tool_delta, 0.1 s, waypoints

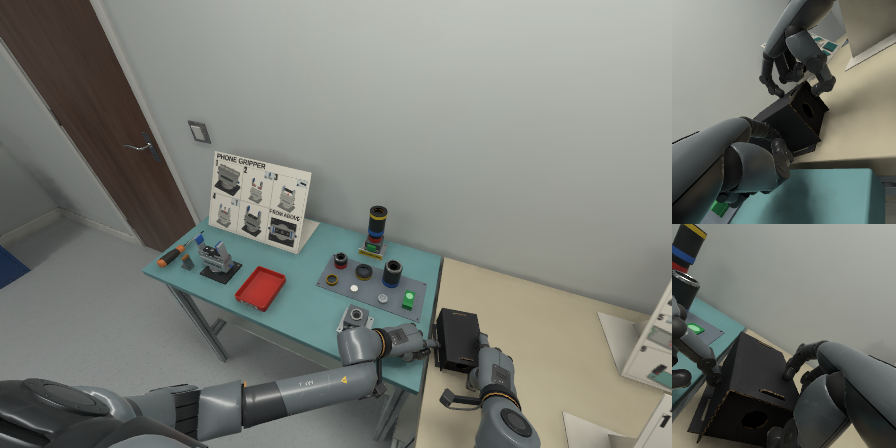R 335 667 252, 13 91 39, 49 -40 78, 34, tips 17 13 110, 27 83 112, 6 44 75, -13 40 66. L 208 715 296, 36 92 14, -87 39 -30, 0, tips 35 -77 95, 29 -108 121, 6 -40 65, -13 -37 59. Base. Camera 730, 0 66 75, 100 0 0

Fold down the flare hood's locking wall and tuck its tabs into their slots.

R502503492502501500497t500500500i499493500m500500499r500500500 L491512494500500500500t501500500i501496498m500500500r500500500 B500500500
